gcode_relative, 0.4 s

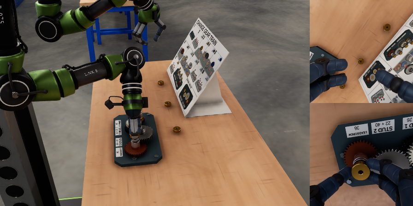R 333 -160 85, 0 -1 -100, 3 100 -1, 19, tips 0 -21 145, 12 16 146, -12 15 146. L 419 202 251, 0 0 -100, 85 52 0, 38, tips 0 28 130, 12 -27 130, -12 -27 131. Base. Camera 328 -951 698, 8 84 -53, 99 -10 -2

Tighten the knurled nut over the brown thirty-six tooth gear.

T1 G91 G1 X-0.4 Y0.2 Z0.0 A0.2 B-0.3 C-0.3 S4.5
T1 M100 (thumb) 0.0 -6.5 2.9
T1 M100 (index) 0.0 4.0 1.7
T1 M100 (middle) 0.0 4.2 1.7
T2 G91 G1 X0.0 Y0.0 Z0.0 A0.0 B0.0 C0.0 S37.3
